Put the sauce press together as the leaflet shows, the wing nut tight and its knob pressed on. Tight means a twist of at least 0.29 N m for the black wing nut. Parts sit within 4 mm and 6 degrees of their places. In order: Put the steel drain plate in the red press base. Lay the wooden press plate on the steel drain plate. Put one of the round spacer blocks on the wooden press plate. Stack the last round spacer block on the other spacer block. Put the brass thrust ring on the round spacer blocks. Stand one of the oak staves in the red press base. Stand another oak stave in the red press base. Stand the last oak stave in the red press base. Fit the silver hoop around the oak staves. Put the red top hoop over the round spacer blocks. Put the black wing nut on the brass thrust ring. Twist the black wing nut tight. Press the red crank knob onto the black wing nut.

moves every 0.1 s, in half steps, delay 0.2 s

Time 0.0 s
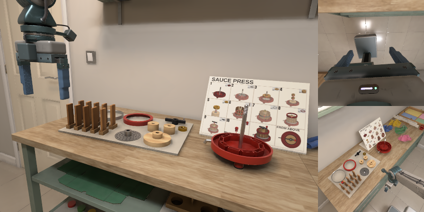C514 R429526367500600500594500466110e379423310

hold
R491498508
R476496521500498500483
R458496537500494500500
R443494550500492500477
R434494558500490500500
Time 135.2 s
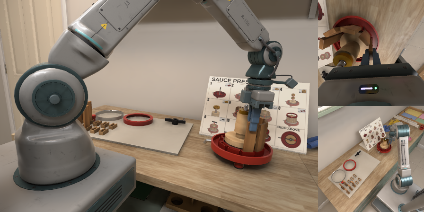C514 R576553393500600500492500400009e504447373

R499512502
R499508502501500498500
R499504502
R502500501
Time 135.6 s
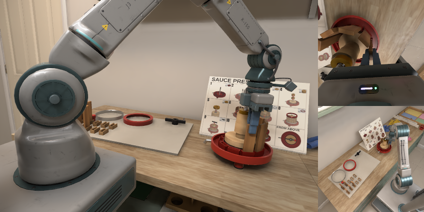C514 R576555393500600500492500400009e505448373

hold
hold
hold
hold
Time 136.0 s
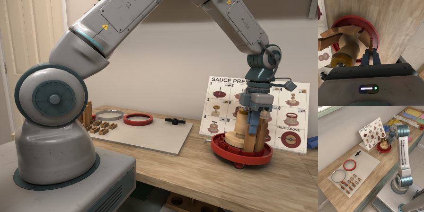C514 R576555393500600500492500400009e505448373

hold
R500500500500500500514
R499500502500500500511
hold
R500500500
R500486500
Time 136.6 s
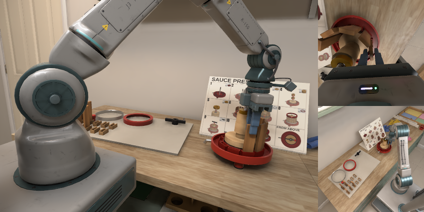C514 R576555394500600500492500400020e505448374

R500462500
R493442502501498498500
R487436508500494500500
R472438520500490500500
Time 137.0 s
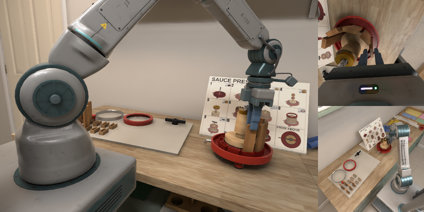C514 R576550394500600500492500400020e503447373

R456442538500484500500
R437450550500480500500
R425458559500478500500
R419470566499478502504
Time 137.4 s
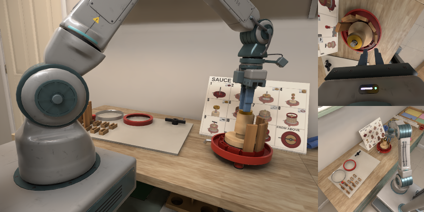C514 R568537400501600500502500400020e495441371

R414476568499478502500
R413486572500476500500
R413494570500476500500
R416500569500478500500
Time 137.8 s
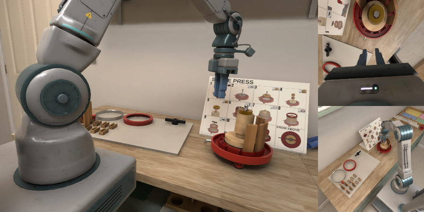C514 R550530414500600500518500402024e484435372

R418498567500478500500
R413500564499476502500
R407502562499476502500
R402502560500478500504
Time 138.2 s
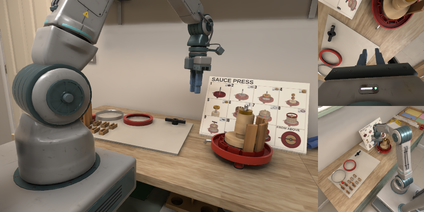C514 R532530429501600500535500406024e476433373

R401500555500478500500
R402500552502476501500
R401502551502476501500
R397502548500478500500
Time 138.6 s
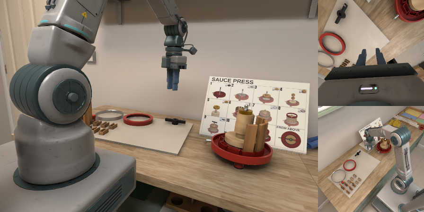C514 R511530441501600500551499414028e469431375

R395504543500478500500
R395506536499478502500
R394504532499478502500
R392504527500476500500
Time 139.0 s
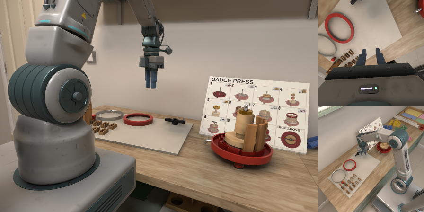C514 R489531451501600500565500424028e463431378

R390506520500476500500
R390506514500478500500
R389506509501478503500
R389510505501476503500
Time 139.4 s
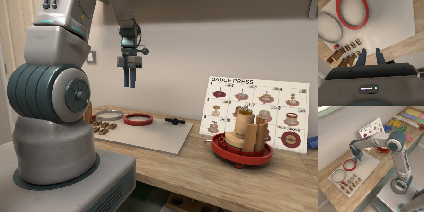C514 R465532457501600500577499436028e458431380

R389516496500476500500
R392526489500478500500
R395536486500478500500
R405546487500478500500
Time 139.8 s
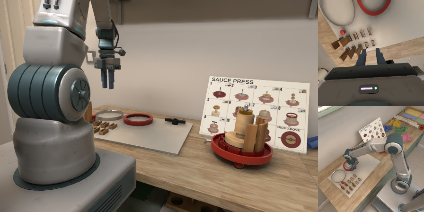C514 R441535457501600500587499451028e451431381

R420556488500480500500
R442558491499484502500
R471548499
R492530504
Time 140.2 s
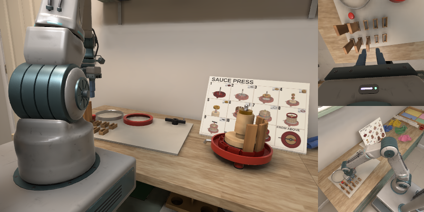C514 R422546454501600500594499465028e446434387

R499514502
hold
hold
hold
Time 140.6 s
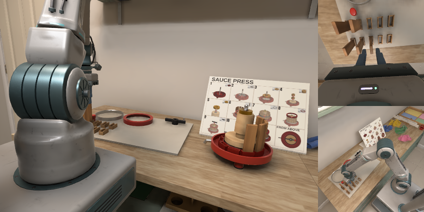C514 R420552454500600500594500466028e444437391

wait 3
R502512501
R503526499
R503532499
R501532498
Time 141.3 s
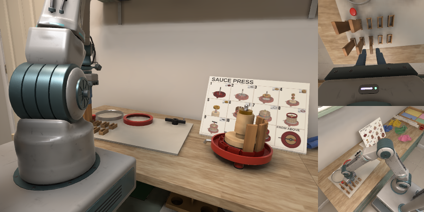C514 R420552454500600500594500466028e444437392

R501530498
R501526498
R500514500
R500504500
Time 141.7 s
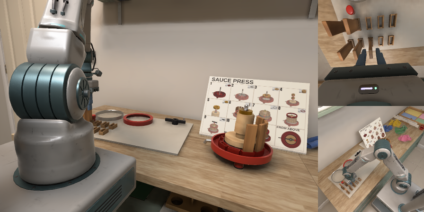C514 R420559454500600500594500466028e443439396

hold
R500500500500500500472
hold
hold
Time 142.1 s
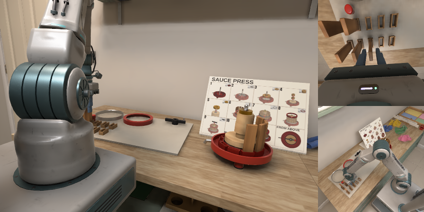C514 R420561454500600500594500466028e443440397

hold
hold
hold
R501478498
R504456499e513482475
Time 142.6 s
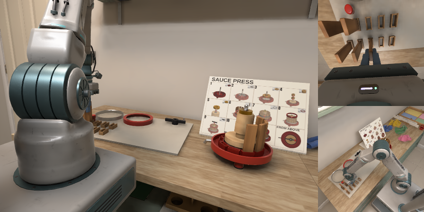C514 R420561454500600500594500466009e443440397

R515442501500504500500e518478466
R530440504500510500500
R556438508500518500500
R581440510500522500500
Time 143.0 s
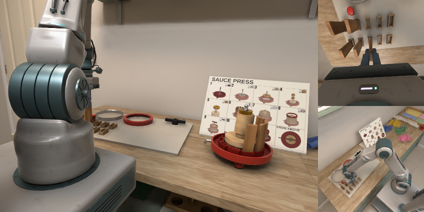C514 R421554454500600500594500465009e445437392

R597452514500524500500
R602464517500524500500
R606470519500524500500
R611472514500524500500
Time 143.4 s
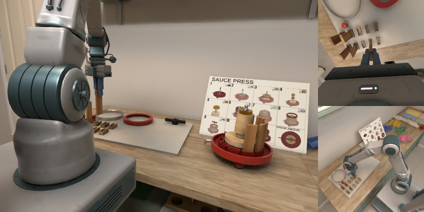C514 R437541456500600500587500451009e450433385

R610478505500524500500
R607486496501524498500
R609490488501524498500
R611490483500524500500
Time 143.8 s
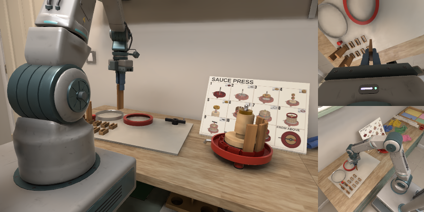C514 R460535459500600500577501436009e457432383

R611492478500524500500
R606496474498524499500
R603498471498524499500
R603496471500524500500
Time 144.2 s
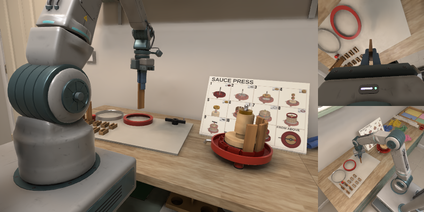C514 R484533455500600500564500424009e463432381

R603494471501524498500
R601494471501524498500
R601492471500524500500
R603490469500524500500
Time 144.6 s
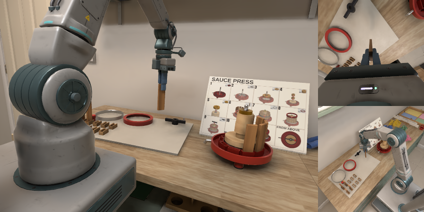C514 R506533449500600500550500413009e469434380

R606492468500524500500
R608494467500524500500
R608502469501524498500
R608508469501524498500
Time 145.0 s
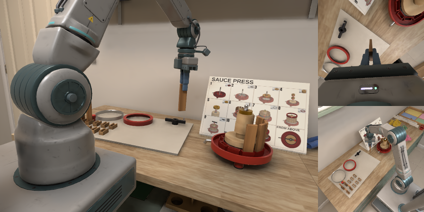C514 R529531443500600500533500406009e477436381

R606512466500524500500
R606516466500524500500
R602526467501524498500
R595534469501524498500
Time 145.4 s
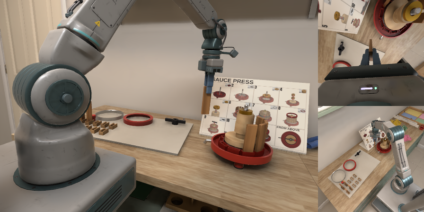C514 R552532436500600500515500401009e488442383

R582544475500522500500
R565552482500520500500
R539550490
R516538495499504497500
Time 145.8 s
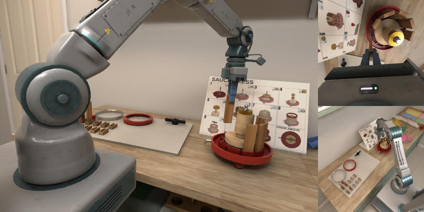C514 R572539429500600500498500400009e501452386

R504520499
R502508501
hold
hold
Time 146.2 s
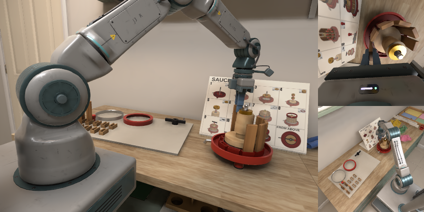C514 R578548427500600500492500400009e506458388

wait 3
R500500500
R502504501
R503508499
R501510498
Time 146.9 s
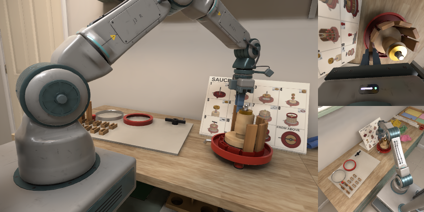C514 R578548428500600500493500400009e506458388

R499510497
R500510500
R502510501e508502494
R502510501e508502494
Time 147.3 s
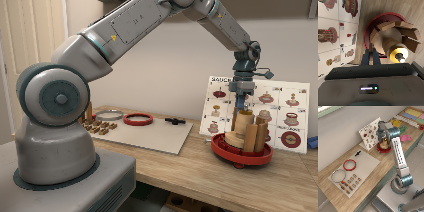C514 R578550427500600499493500400009e506458388

R500510500e504504499
R499510502
R499510502
R499510502502500501500
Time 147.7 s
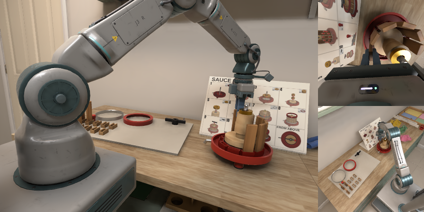C514 R578552427500600499493500400009e508459388

R497510501
R498510499
hold
R500504500
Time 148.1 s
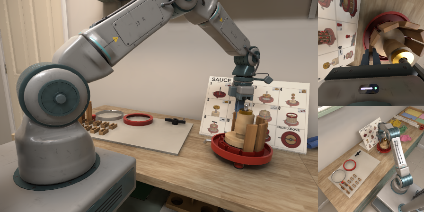C514 R578554427500600500492500400009e508460388

hold
hold
R497500501500500500515
R497500501500500500511
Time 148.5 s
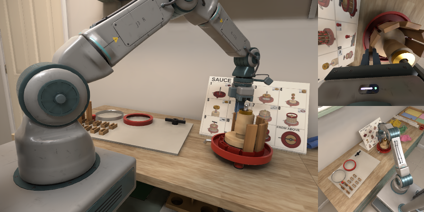C514 R578555427500600500492500400009e508460388

R500500500
hold
R501496498
R500476500
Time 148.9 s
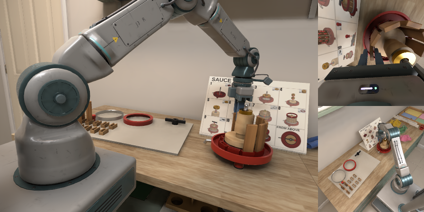C514 R578555427500600500493500400020e508460388

R500452500
R496438501500498500500
R484436503500494500500
R459438514500488500500
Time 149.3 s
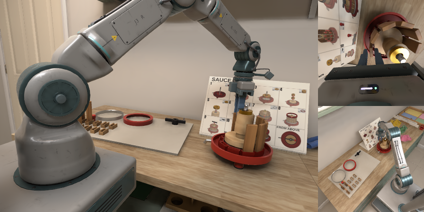C514 R578548427500600500493500400020e507458387

R434442522500482500500
R413450528500478500500
R401460530500476500504
R398470533497476501500
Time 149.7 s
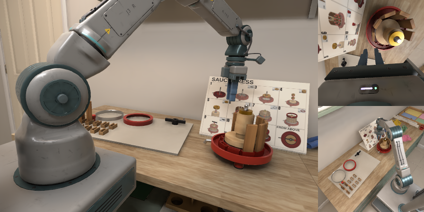C514 R568535431501600500503500400020e499450385

R397476535497478501500
R399486536500478500500
R397494535500478500500
R397502535499476502500
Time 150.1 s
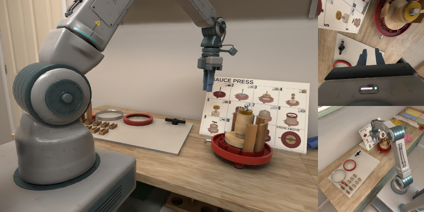C514 R546529438501600500520500402024e486441383

R397504535499476502500
R399504531500478500500
R397502531500478500504
R397502531500476500500
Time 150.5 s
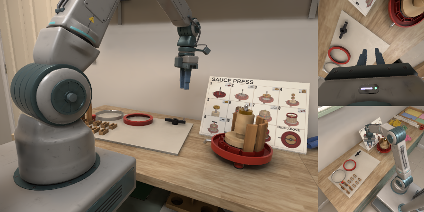C514 R524530446500600500537500407024e476436381

R397504531499476502500
R395504530499478502500
R392502531500478500500
R390498531500476500500
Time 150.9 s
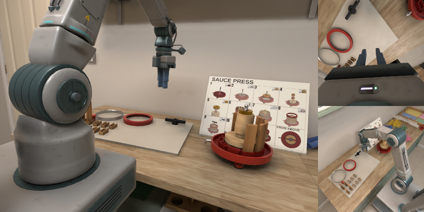C514 R501530452500600500553500415028e468433381

R392496531502476501500
R394496532501478503500
R397498531499478502500
R395502530500476500500
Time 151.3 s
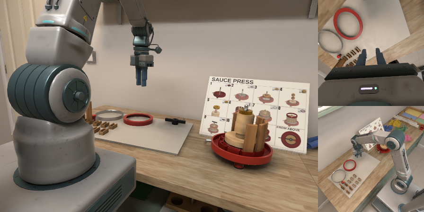C514 R478530459501600500567500425028e461432382

R394504528500476500500
R394506528500478500500
R396510528500478500500
R399520529500478500500
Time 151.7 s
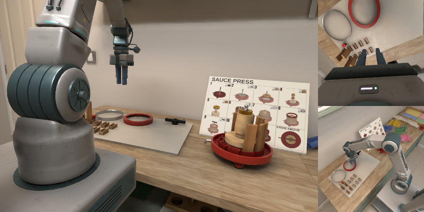C514 R455530465500600500579500438028e455433385

R403530526500476500500
R404540522502476501500
R404548521501478503500
R414554517499480502500
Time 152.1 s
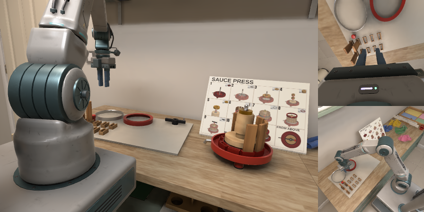C514 R433535471501600500588499453028e449437393

R433556518500482500500
R459550509502488501500
R482538502
R496520501
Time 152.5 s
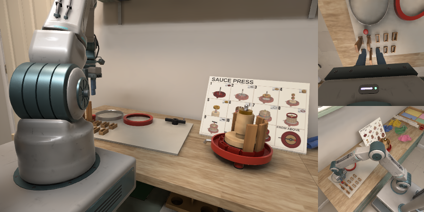C514 R416547475501600500594499466028e443444402

R501508503500500500500
hold
hold
hold
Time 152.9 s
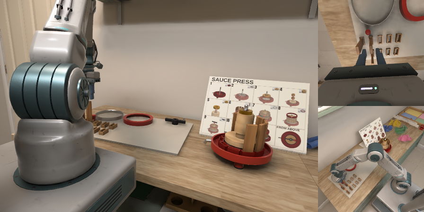C514 R415551476500600500594500467028e442447405

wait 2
R501512498e506506506
R499526497
R501532498
R501530498
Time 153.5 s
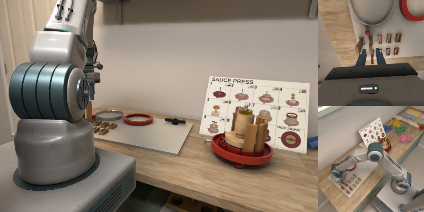C514 R415553475500600500594500467028e442447405

R501528498
R502526501
hold
R500504500
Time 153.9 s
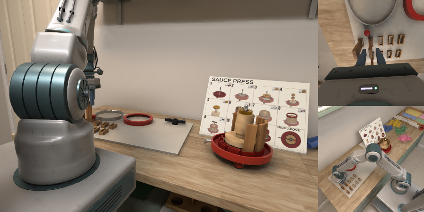C514 R415559475500600500594500467028e442449408

hold
R500500500500500500472
hold
hold
hold
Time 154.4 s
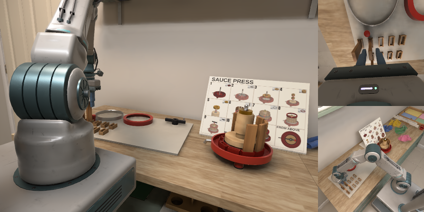C514 R415561475500600500594500467015e442450409

hold
hold
R500478500
R501454498
R511438493500496500500
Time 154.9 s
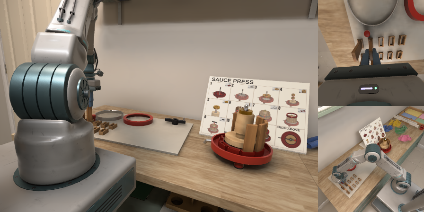C514 R415560475500600500594500467009e442450409

R525434489500490500500
R552436484500486500500
R577442477500482500500
R593454474498480499500
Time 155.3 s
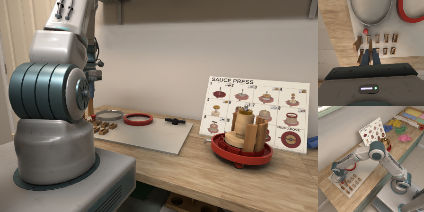C514 R419547474500600501596500471009e444445403

R599462474498480499500
R604470474500480500500
R606474472500478500500
R610480469498478499500
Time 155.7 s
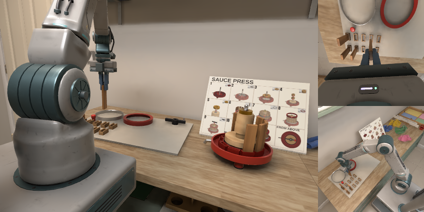C514 R439538469500600500599500486009e453438393

R608486469498480499500
R606490468500480500500
R604494467500478500500
R606494468500478500500
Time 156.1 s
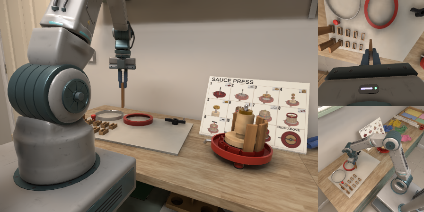C514 R462534462500600500600500501009e461434385

R606494466501480498500
R604494461501480498500
R598494455498480499500
R596494454498480499500
